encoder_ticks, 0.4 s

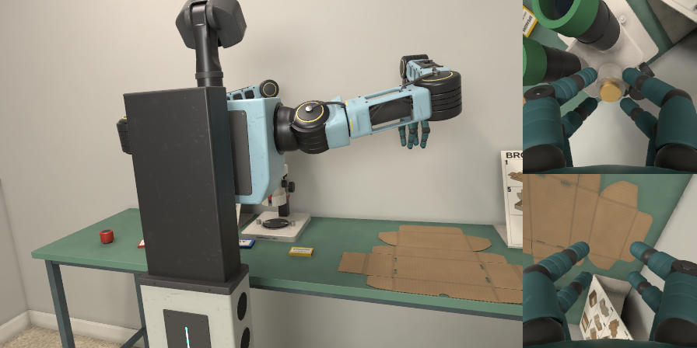R joints 133 76 -118 89 99 -104 -4, 441 -466 1099, 0 0 -100, 96 27 0, 40, tips 19 -28 131, 19 28 131, -19 28 131, -19 -28 131. L joints 97 10 -81 74 93 -101 -69, 499 -3 1069, 1 0 -100, 70 72 1, 24, tips 19 20 131, 19 -21 131, -19 -22 131, -19 20 131. Torso joints 702. Base. Camera -748 -400 1262, 92 33 -20, 32 -94 -7
3560,2918,711,3065,3176,861,2005,40,19,-28,131,19,28,131,-19,28,131,-19,-28,131,3152,2164,1125,2895,3108,899,1262,24,19,20,131,19,-21,131,-19,-22,131,-19,20,131,702,0,0,2048

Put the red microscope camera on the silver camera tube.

3560,2917,711,3065,3177,861,2005,40,19,-28,131,19,28,131,-19,28,132,-19,-28,131,3195,2151,1137,2864,3139,868,1252,24,19,21,131,19,-20,131,-19,-21,131,-19,19,131,702,0,0,2048
